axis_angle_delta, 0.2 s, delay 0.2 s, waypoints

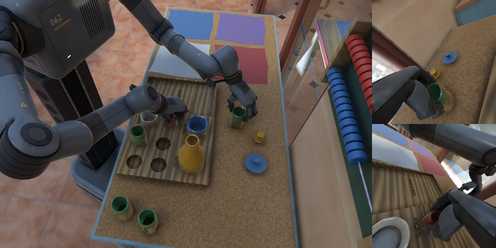R 391 55 64, -1 1 -100, 47 88 1, 26, tips 17 24 123, 25 67 125, 6 65 124, -14 43 56. L 596 192 69, -1 0 -100, -99 14 1, 44, tips 17 -16 124, 26 -78 125, 6 -74 124, -14 -43 56. Base. Camera 719 -433 836, -29 51 -81, 87 49 0

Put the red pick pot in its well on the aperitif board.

right position: 0.0 -0.1 -1.2; rotation: -0.98 0.18 0.03 0.6; gripper: 1.2; thumb: 0.1 1.3 -0.3; index: -0.1 -0.8 -0.2; middle: 0.0 -0.5 -0.2; ring: 0.0 0.0 0.0
left position: 0.0 0.0 0.0; gripper: 2.9; thumb: 0.2 -1.9 -0.3; index: -0.1 1.0 -0.1; middle: 0.0 0.9 -0.3; ring: 0.0 0.0 0.0
base: 0.1 0.0 0.0
